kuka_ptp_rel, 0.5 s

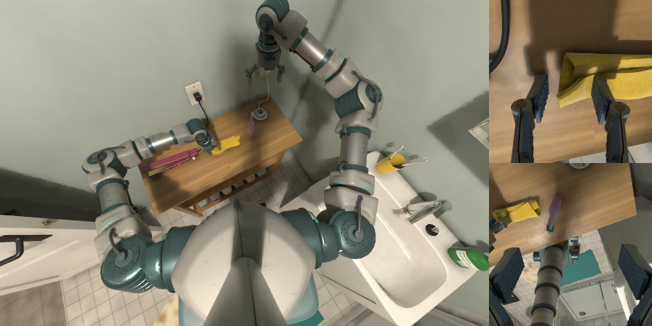R joints 98 27 -73 78 -89 111 -128, 552 -151 1155, 0 0 -100, 0 -100 0, 96. L joints 73 34 -93 101 -107 71 -98, 464 88 839, 4 -16 -99, 24 -96 17, 47. Torso joints 389. Base. Head -8 69. Camera 57 -7 1667, 35 -5 -93, -14 -99 0

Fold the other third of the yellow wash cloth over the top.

R: PTP_REL {A1 0.00, A2 -0.07, A3 -0.03, A4 -0.16, A5 -0.03, A6 -0.01, A7 -0.10}
L: PTP_REL {A1 0.01, A2 -1.58, A3 0.06, A4 -1.17, A5 -0.07, A6 0.12, A7 0.35}
L: GRIP(13.6)
